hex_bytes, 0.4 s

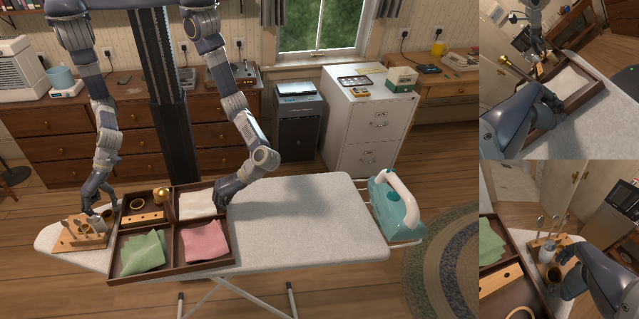R -489 721 636, 18 97 -19, -74 0 -67, 48, tips 15 15 124, 24 78 125, 6 78 126, -9 40 66, -22 39 59. L -87 743 672, -14 99 -1, 99 14 8, 1, tips 15 -40 125, 22 -55 126, 3 -55 126, -13 -54 122, -28 -51 108. Base. Camera 1649, -3 64 77, 100 5 0

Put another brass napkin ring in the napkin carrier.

7DC7FA8948008008007E9800800800800800800800800800800800800800800800800800800800800800FFF800800800800800800800800800800800800800800800800800800
